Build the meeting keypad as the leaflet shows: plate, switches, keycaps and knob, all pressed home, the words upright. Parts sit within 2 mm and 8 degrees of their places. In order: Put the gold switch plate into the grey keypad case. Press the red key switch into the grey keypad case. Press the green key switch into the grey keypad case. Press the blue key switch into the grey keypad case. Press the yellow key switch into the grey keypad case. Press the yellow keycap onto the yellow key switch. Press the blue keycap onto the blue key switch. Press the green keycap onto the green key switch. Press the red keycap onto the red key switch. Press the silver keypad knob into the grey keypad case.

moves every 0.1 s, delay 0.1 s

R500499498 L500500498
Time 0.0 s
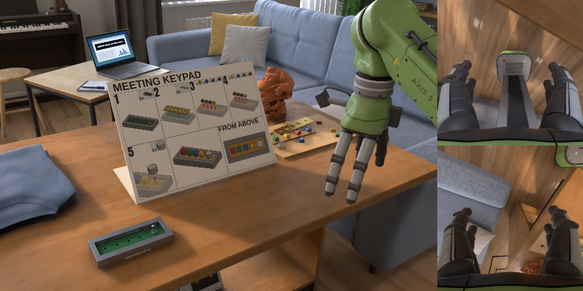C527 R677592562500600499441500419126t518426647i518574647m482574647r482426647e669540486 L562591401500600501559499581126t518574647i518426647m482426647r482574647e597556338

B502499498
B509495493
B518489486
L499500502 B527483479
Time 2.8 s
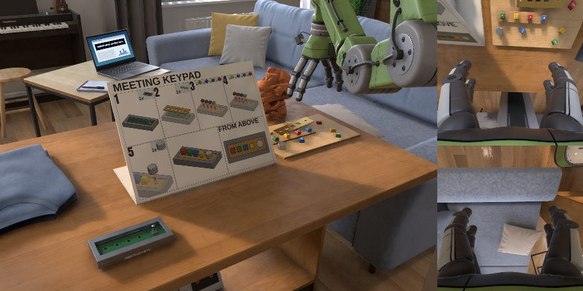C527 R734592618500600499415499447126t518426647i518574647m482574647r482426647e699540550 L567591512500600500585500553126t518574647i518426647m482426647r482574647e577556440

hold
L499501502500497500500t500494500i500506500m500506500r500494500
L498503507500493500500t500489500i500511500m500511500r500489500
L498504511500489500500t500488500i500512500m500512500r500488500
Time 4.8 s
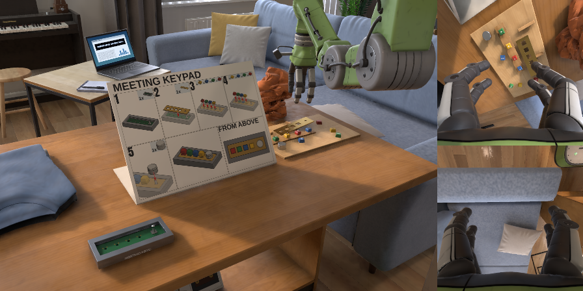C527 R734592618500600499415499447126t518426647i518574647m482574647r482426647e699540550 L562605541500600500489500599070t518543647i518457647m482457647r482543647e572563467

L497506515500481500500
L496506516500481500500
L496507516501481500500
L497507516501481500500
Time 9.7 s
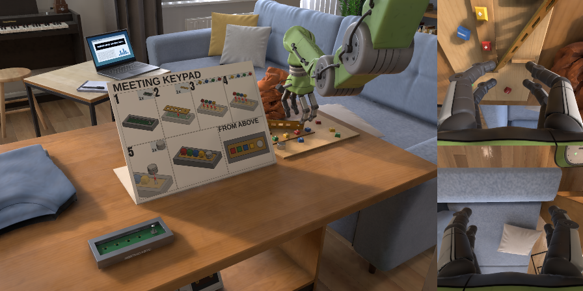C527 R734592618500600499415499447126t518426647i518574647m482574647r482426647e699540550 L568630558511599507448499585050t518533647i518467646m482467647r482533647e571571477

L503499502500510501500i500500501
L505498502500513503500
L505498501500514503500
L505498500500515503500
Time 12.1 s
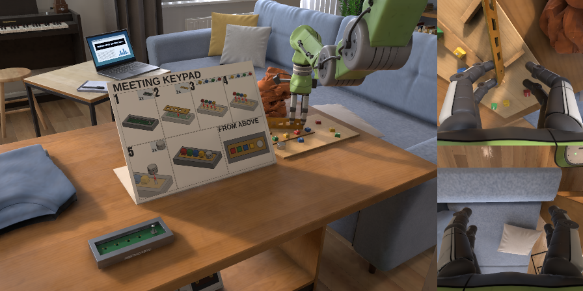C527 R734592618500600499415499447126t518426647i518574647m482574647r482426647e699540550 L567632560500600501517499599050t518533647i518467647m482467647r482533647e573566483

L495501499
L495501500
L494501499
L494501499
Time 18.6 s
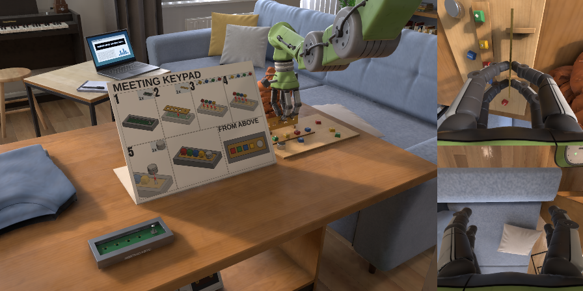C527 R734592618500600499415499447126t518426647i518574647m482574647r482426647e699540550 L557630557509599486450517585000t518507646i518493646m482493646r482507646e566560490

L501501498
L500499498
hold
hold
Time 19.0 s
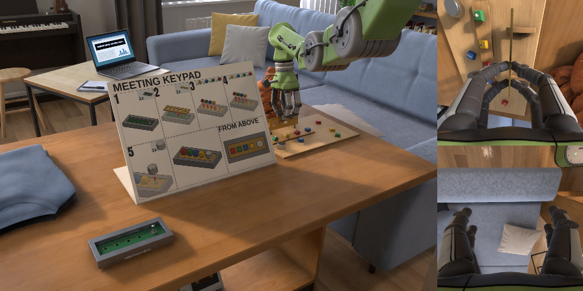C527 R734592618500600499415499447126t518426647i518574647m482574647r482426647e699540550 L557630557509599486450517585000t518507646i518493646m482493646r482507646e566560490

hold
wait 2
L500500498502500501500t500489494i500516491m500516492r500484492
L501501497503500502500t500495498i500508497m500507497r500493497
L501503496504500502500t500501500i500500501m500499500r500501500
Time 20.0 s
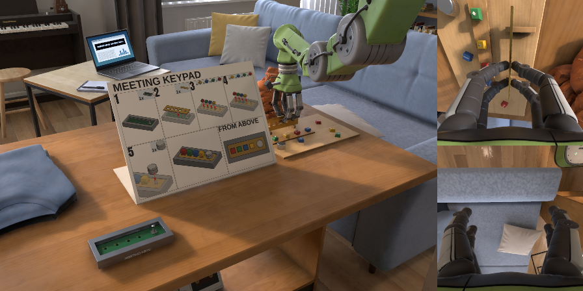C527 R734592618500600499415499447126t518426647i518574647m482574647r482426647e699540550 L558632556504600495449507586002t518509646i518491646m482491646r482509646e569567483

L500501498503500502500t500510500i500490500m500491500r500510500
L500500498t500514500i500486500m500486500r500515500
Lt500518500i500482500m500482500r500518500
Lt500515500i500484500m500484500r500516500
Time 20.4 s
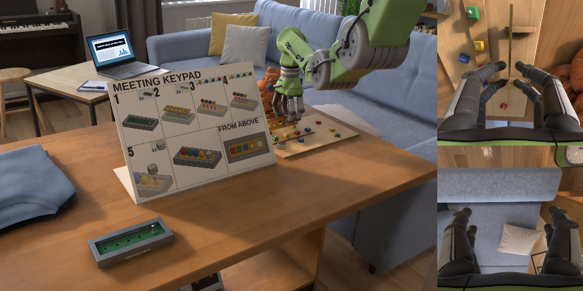C527 R734592618500600499415499447126t518426647i518574647m482574647r482426647e699540550 L558632556501600498449502586024t518521646i518481646m482481646r482519646e569568481

hold
hold
Lt500500501i500500501m500501500r500500501
L499499498502500501500t500494500i500507500m500507500r500493500
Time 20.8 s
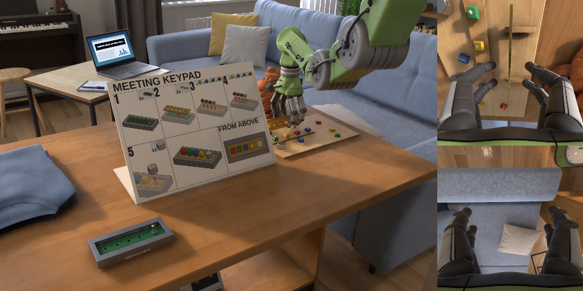C527 R734592618500600499415499447126t518426647i518574647m482574647r482426647e699540550 L558633556501600498449502586049t518533646i518468646m482468646r482532646e569568481

L499499498503500502500t500488500i500512500m500512500r500488500
L500499499t500498500i500503500m500502500r500498500
Lt500494499i500509498m500508498r500491498
L499499501t500497500i500503500m500503500r500497500
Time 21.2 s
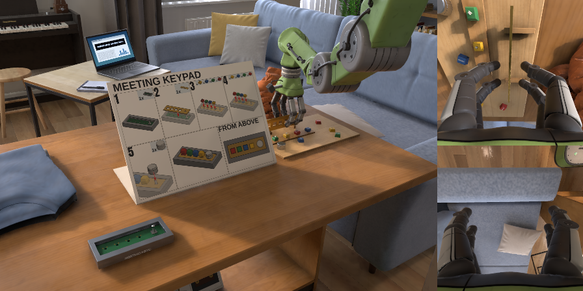C527 R734592618500600499415499447126t518426647i518574647m482574647r482426647e699540550 L558632556500600501449499586034t518526647i518475647m482475646r482525647e570569479

L498500501t500496499i500505499m500505499r500495499
L498499501t500492498i500511497m500511497r500489497
L498499501t500501500i500499500m500499500r500501500
L498499502t500496499i500505499m500505499r500495499
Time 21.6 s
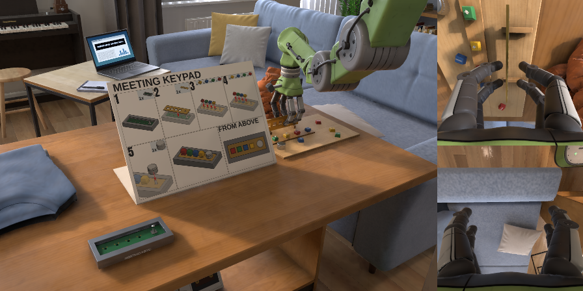C527 R734592618500600499415499447126t518426647i518574647m482574647r482426647e699540550 L557632557500600500449499586019t518519645i518484645m482483644r482517645e569568481

L498499501t500492498i500510497m500510497r500490497
L498498501t500488497i500516495m500515495r500484495
L498499501i500512496r500488496
L499499501t500508503i500489504m500489504r500511504
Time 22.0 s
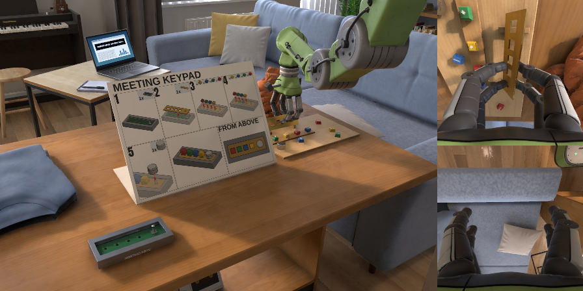C527 R734592618500600499415499447126t518426647i518574647m482574647r482426647e699540550 L556632558500600500449499586002t518511643i518493642m482491642r482509643e569568482

Lt500511504i500484505m500485505r500515505
Lt500511503i500483505m500484505r500516504
Li500493502m500494502r500506501
Li500499500m500501500r500499500
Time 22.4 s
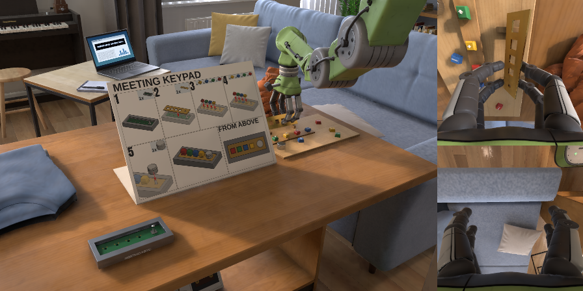C527 R734592618500600499415499447126t518426647i518574647m482574647r482426647e699540550 L556632559500600500449499586027t518522647i518478647m482477647r482522647e569567482

Lt500499500i500502499
Lt500503500i500498500m500498500r500502500
L500501498t500509500i500492500m500491500r500509500
L499503497500502501500t500516499i500487500m500487500r500513500
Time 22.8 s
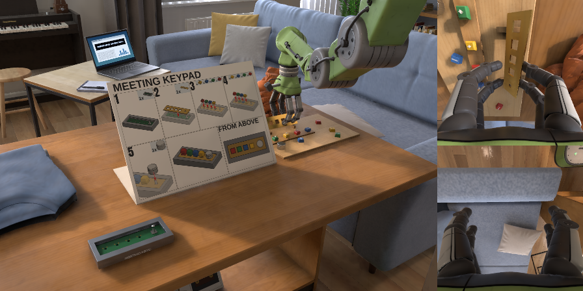C527 R734592618500600499415499447126t518426647i518574647m482574647r482426647e699540550 L556632559500600501449499586030t518524647i518478647m482478647r482522647e569567482

L499504497500503501500t500514499
L500505498501503500500t500508499
L500504499501503500500t500499500
L499502499500503500500t500495500
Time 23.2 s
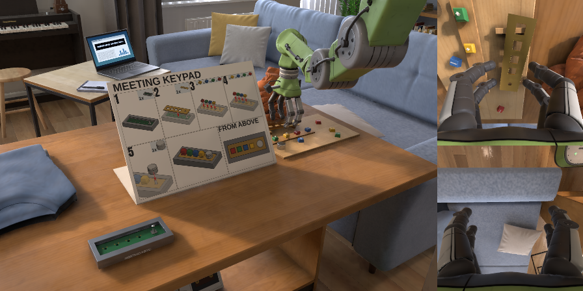C527 R734592618500600499415499447126t518426647i518574647m482574647r482426647e699540550 L556635558499600501452499588057t518539646i518466647m482466647r482533647e569568481

L499501500
L498501501
hold
L499499500
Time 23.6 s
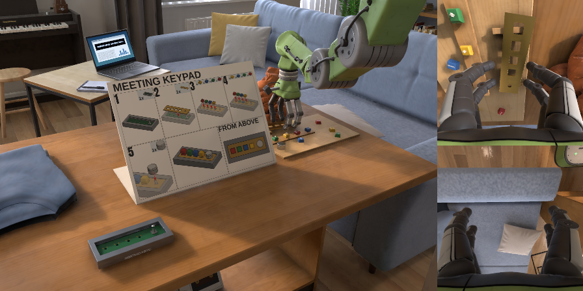C527 R734592618500600499415499447126t518426647i518574647m482574647r482426647e699540550 L556635559499600501454499589053t518534646i518466647m482466647r482534647e569567483

L499500500
L499500501
L499501501
L498500501
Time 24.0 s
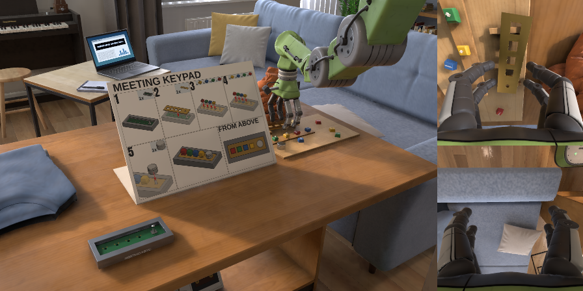C527 R734592618500600499415499447126t518426647i518574647m482574647r482426647e699540550 L556636560499600501454499589052t518534646i518466647m482466647r482534647e569567483

L498499502
L498499501
hold
L499500498
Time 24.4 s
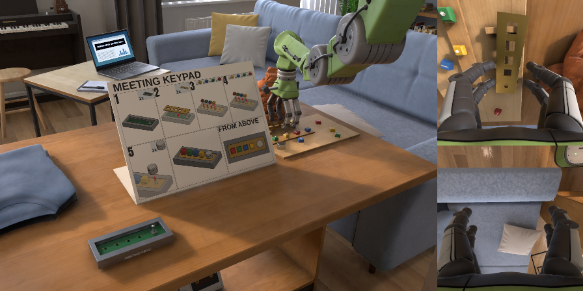C527 R734592618500600499415499447126t518426647i518574647m482574647r482426647e699540550 L555636561499600501454499589052t518534646i518466647m482466647r482534647e568566484

Lm500501499
hold
L499499499
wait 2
L500499497500502500500
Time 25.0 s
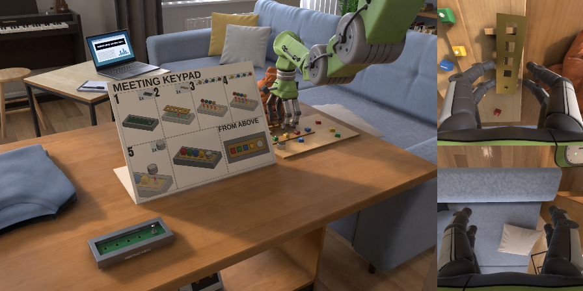C527 R734592618500600499415499447126t518426647i518574647m482574647r482426647e699540550 L555636561499600501454499589052t518534646i518466647m482466646r482534647e568566485

L501499496500504500500
L501500495501505499500
L501500496501505499500
L500499497500503500500
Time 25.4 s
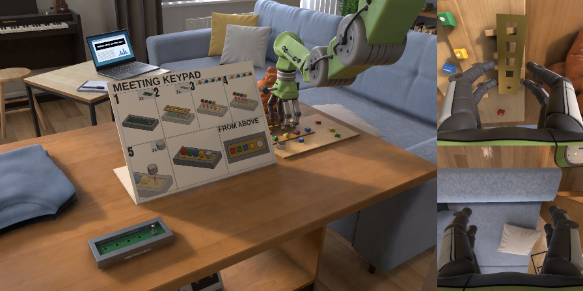C527 R734592618500600499415499447126t518426647i518574647m482574647r482426647e699540550 L555636560500600501460499592052t518534646i518466647m482466646r482534647e568567483

hold
hold
hold
Lt500495500i500505500m500504500r500494499
hold
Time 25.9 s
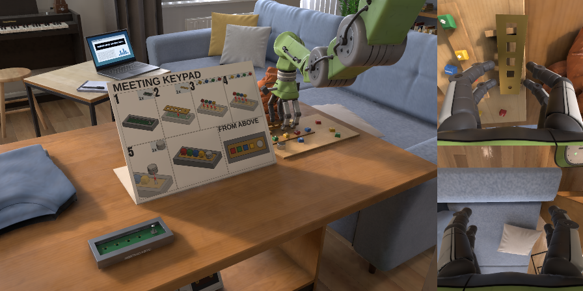C527 R734592618500600499415499447126t518426647i518574647m482574647r482426647e699540550 L555636560500600501461499592051t518533646i518466647m482467646r482533647e568567483

Li500505500m500504501r500495500
Lt500495500i500505500m500504500r500495500
Lt500495500i500505500m500504500r500496500
Li500505500m500505500r500499500
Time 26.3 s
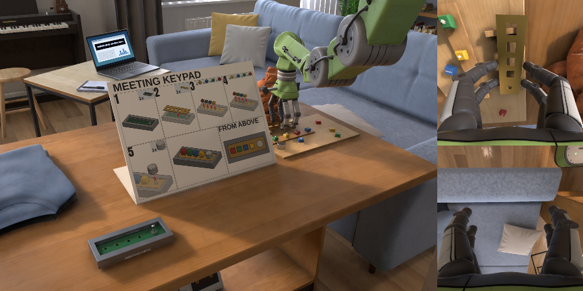C527 R734592618500600499415499447126t518426647i518574647m482574647r482426647e699540550 L555636560500600501461499592039t518527647i518472647m482471646r482527647e568567483

Lt500501500i500501500m500505500r500501500
Lt500497499i500505499m500504499r500495499
Lt500491498i500513497m500511497r500486497
Lt500485495i500520493m500517494r500479493
Lt500487496i500518494r500481494
Lt500495499i500510497m500508498r500492498
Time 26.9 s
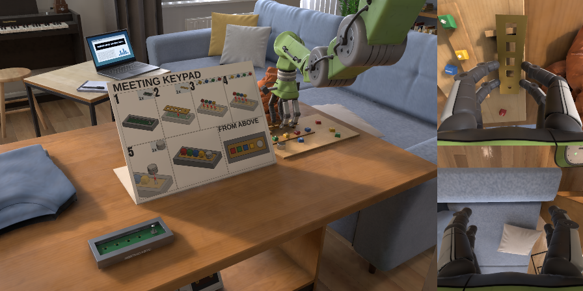C527 R734592618500600499415499447126t518426647i518574647m482574647r482426647e699540550 L555635560500600501461499592025t518519644i518478645m482478645r482522645e568567483

Lt500498500i500508498m500507499r500491498
Lt500497499i500509497m500509498r500490497
Lt500496499i500511497m500510498r500489497
L500502498t500495498i500512496m500511496r500487496
L500501498t500494498i500513496m500513496r500486496
L500499498t500493498i500515495m500514496r500484495
L500497498t500493497m500515495
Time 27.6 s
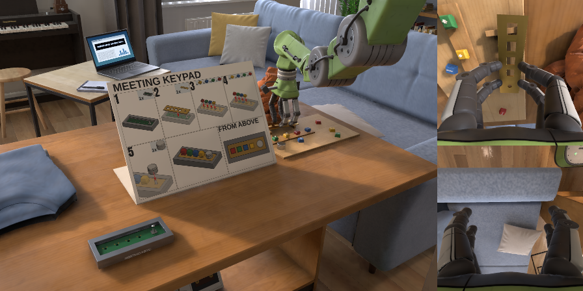C527 R734592618500600499415499447126t518426647i518574647m482574647r482426647e699540550 L555635560500600501461499592025t518520645i518479645m482478645r482522646e568567483

L500495499
L499494498t500492497m500514495r500483494
L500494498
L500495498
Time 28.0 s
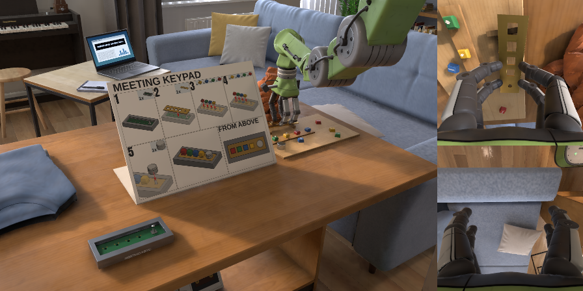C527 R734592618500600499415499447126t518426647i518574647m482574647r482426647e699540550 L555634559500600501461499592025t518520645i518479645m482479645r482523646e568567483

L500496499
hold
hold
hold
hold
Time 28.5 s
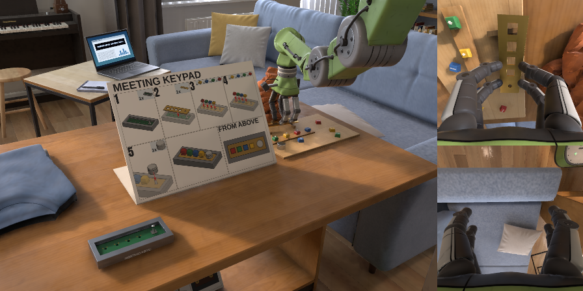C527 R734592618500600499415499447126t518426647i518574647m482574647r482426647e699540550 L555633560500600501461499592025t518520645i518479645m482479645r482523646e568567483

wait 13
L502490496500499500500
L505482493500498500500
L508479489501497500500
L511482483500497500500
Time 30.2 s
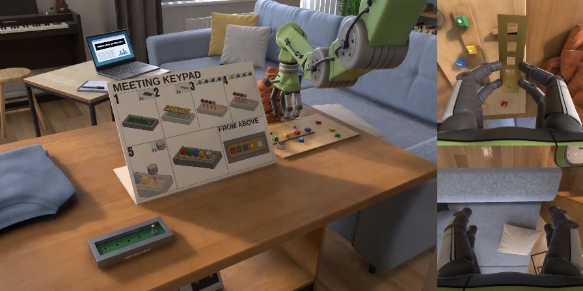C527 R734592618500600499415499447126t518426647i518574647m482574647r482426647e699540550 L557628557500600501458499591025t518520645i518479645m482479645r482523646e569568480

L517486474500497500500
L521490466499496500500
L521494459499496500500
L518496457499496500500
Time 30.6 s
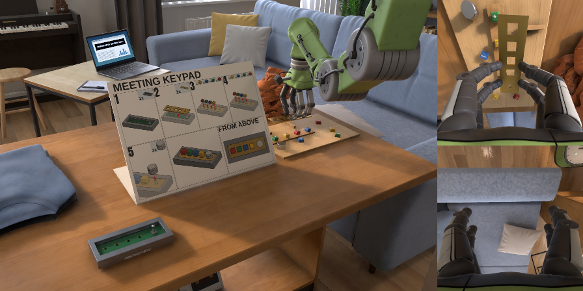C527 R734592618500600499415499447126t518426647i518574647m482574647r482426647e699540550 L565623545499600502453498588025t518520645i518479645m482479645r482523646e574573468

L513499457499496500500
L507500460499497500500
L498500462499498500500
L491499462
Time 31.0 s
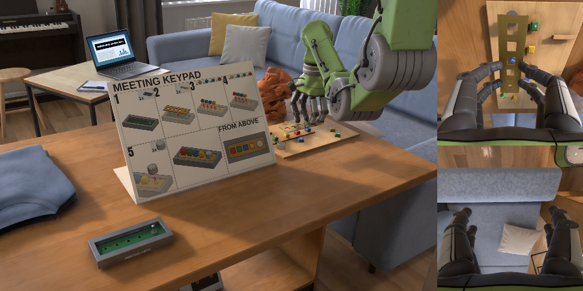C527 R734592618500600499415499447126t518426647i518574647m482574647r482426647e699540550 L568623528499600502449498586025t518520645i518479645m482479645r482523646e576578452

L486499459
L484501457
L480502457
L476502460
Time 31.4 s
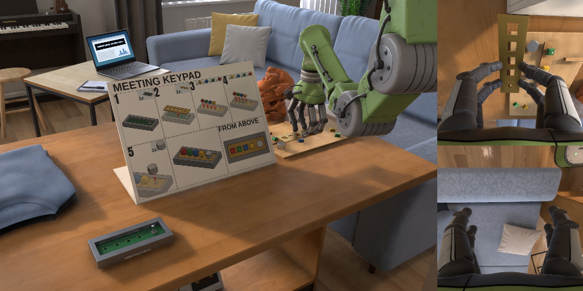C527 R734592618500600499415499447126t518426647i518574647m482574647r482426647e699540550 L562623511499600502449498586025t518520645i518479645m482479645r482523646e576579437

L474501463
L473501466
L470499470
L467498474
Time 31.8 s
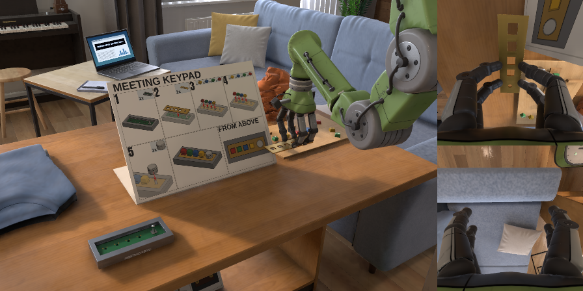C527 R734592618500600499415499447126t518426647i518574647m482574647r482426647e699540550 L551623497500600502449498586025t518520645i518479645m482479645r482522646e579579427

L465499476
L464500477
L463500477
L464500478
